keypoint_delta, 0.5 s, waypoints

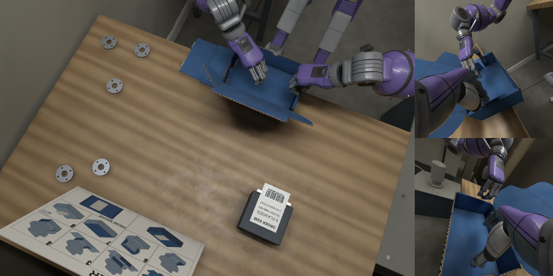R 133 917 509, 12 99 -4, 60 -11 -79, 81, tips 15 -1 124, 21 94 125, 4 95 125, -13 96 122. L 278 889 432, 0 100 1, 94 0 -35, 0, tips 11 -49 120, 20 -48 122, 3 -56 125, -13 -58 121. Base. Camera 1792, -1 96 29, 100 1 0

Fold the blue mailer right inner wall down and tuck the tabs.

R438476551558503446545464490t500515500i500491501m500494500r500491500 L475494510516500506482500506t504518504i500483503m501492500r500493500 B500500500
